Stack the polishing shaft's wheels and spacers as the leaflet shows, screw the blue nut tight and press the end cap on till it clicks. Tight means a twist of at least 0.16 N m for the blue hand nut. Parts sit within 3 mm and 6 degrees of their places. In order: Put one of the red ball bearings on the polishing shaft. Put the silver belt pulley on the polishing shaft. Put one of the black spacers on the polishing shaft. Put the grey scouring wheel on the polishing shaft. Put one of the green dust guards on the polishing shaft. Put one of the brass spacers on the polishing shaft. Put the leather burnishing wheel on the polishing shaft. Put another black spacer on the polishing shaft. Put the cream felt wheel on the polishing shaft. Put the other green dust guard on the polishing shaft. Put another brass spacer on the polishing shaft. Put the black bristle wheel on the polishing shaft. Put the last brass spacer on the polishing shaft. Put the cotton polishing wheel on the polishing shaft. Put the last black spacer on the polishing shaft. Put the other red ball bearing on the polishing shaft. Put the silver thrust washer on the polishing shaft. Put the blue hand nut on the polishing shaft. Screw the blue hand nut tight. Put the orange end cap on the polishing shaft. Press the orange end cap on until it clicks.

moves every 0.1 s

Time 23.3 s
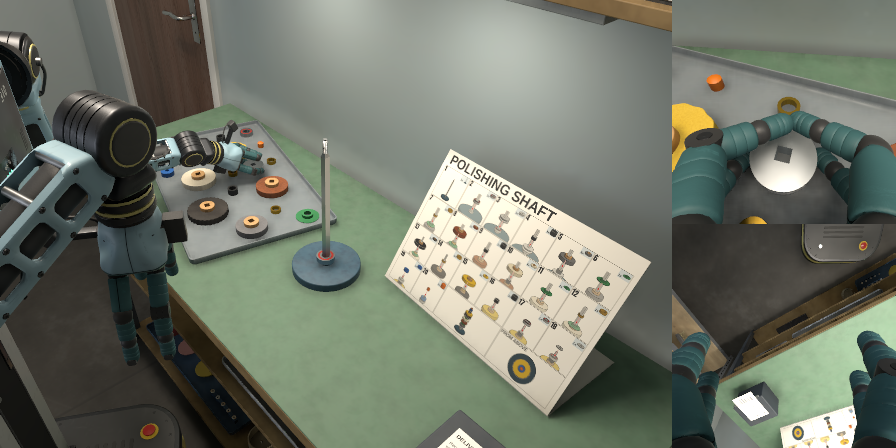C537 R449615362500600500480500598112t519434631i519566631m481566631r481434631e406593309 L447694579561550562572500430001t519514626i519497622m481467631r481533631e349656505

L499481500m500505500e495498506
L500471498m500506500r500494500e495498507
L504458490500499501500m500507499r500493499e497498504
L508448482499499502500m500508499r500492499
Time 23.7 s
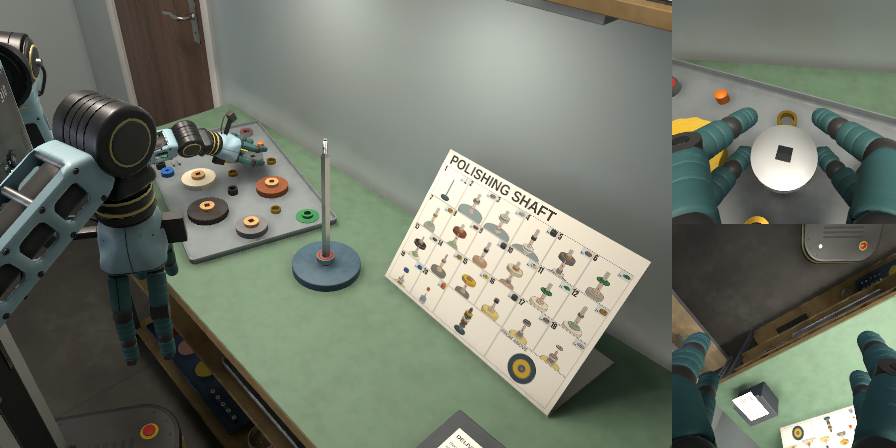C537 R449615362500600500480500598112t519434631i519566631m481566631r481434631e406593309 L447686579560550562572500430042t519529631i519471631m481466632r481534632e347655507

L511442473498501502500m500509499r500491499
L513440467498504502500
L514442462498508502500m500510498r500490498e506498508
L514444458499511501500r500489498e506497512
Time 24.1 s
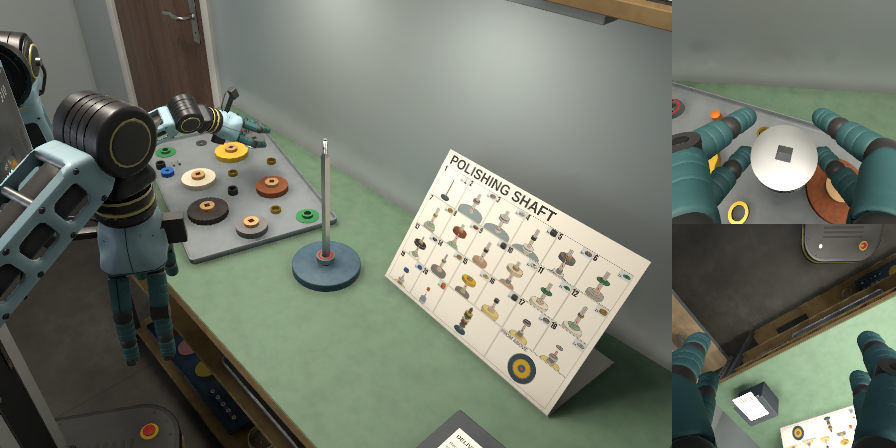C537 R449615362500600500480500598112t519434631i519566631m481566631r481434631e406593309 L451666568561553559569500428043t519529631i519471631m481466632r481534632e349655508

L512447455499515501500m500511498
L511449453499519501500m500512498r500488498
L509452451499522501500
L508454450499524501500m500513497r500487497e505492521
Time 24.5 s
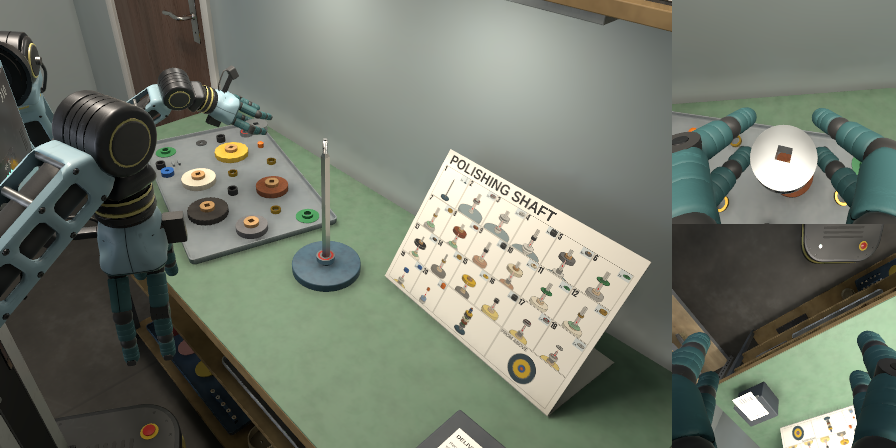C537 R449615362500600500480500598112t519434631i519566631m481566631r481434631e406593309 L455649552570555546554501416043t519530631i519471631m481466631r481533632e350654513

L505457451499525500500m500514497e506491522
L503459453499525500500r500486497e508490522
L501462455499526500500m500515497r500485497
L501463456500526500500
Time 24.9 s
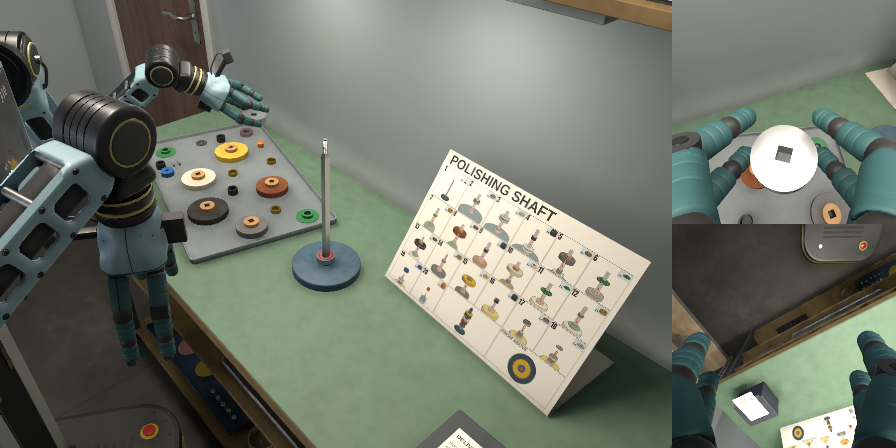C537 R449615362500600500480500598112t519434631i519566631m481566631r481434631e406593309 L457635535580555524529500404043t519530631i519470631m481467631r481533631e352651519

L501464457500526500500m500516497r500484497
L502466458500525500500m500517497r500483497
L505468460499525500500
L508470461499526500500m500518497r500482497
